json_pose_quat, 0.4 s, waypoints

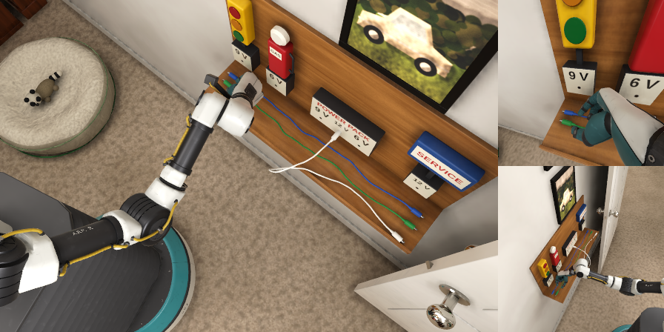R 655 -273 59, 19 59 -79, 95 -31 0, 12, tips 15 28 125, 16 66 125, 6 44 75, -10 40 66, -22 39 59. Base. Camera 177 -639 1105, 25 20 -95, 44 -90 -7
{"arm": {"position": [0.655, -0.273, 0.059], "rotation": [0.192, -0.763, -0.557, -0.265], "gripper": 0.012, "thumb": [0.015, 0.028, 0.125], "index": [0.016, 0.066, 0.125], "middle": [0.006, 0.044, 0.075], "ring": [-0.010, 0.040, 0.066], "little": [-0.022, 0.039, 0.059]}, "base": [0.000, 0.000, 0.000]}

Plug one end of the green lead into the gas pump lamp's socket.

{"arm": {"position": [0.673, -0.243, 0.022], "rotation": [0.185, -0.770, -0.551, -0.265], "index": [0.015, 0.066, 0.125], "little": [-0.021, 0.039, 0.059]}}
